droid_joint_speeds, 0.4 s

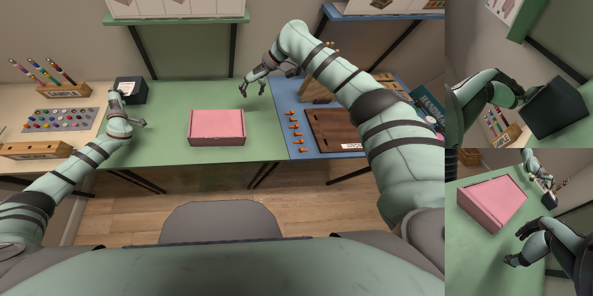R joints 71 42 -49 68 122 -93 -27, 579 -144 120, -1 -12 -99, 4 99 -12, 45, tips 13 11 104, 17 68 106, 3 68 105. L joints 26 50 -34 87 -44 -55 128, 625 395 88, 83 25 -50, -48 -14 -87, 0, tips 14 -34 104, 18 -44 105, 4 -45 106. Torso joints 240. Base. Camera 130 -3 545, 45 -3 -89, -4 -100 1

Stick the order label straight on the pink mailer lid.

[0.00, -0.01, 0.00, -0.02, 0.00, 0.00, -0.01, 0.44, 0.000, 0.000, 0.000, 0.000, 0.000, 0.000, 0.000, 0.000, 0.000, -0.09, 0.14, 0.12, 0.59, 0.37, -0.29, -0.35, 1.00, 0.000, 0.000, 0.000, 0.000, 0.000, 0.000, 0.000, 0.000, 0.000, 0.000, 0.000, 0.000, 0.000]
